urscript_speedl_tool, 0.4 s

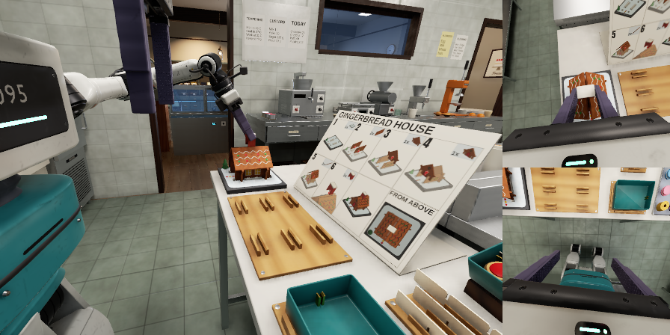R -133 20 339, 0 100 0, 16 0 -99, 128. L -2 163 803, 49 86 14, 27 0 -96, 41. Camera 1193, 1 33 94, 100 -2 0

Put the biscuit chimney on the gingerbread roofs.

speedl(in_tool([0.000, 0.000, 0.000, 0.00, 0.00, 0.00]), a=5) # right
rq_move(0) # right
speedl(in_tool([-0.007, 0.001, 0.008, 0.00, 0.00, 0.00]), a=5) # left
rq_move(180) # left
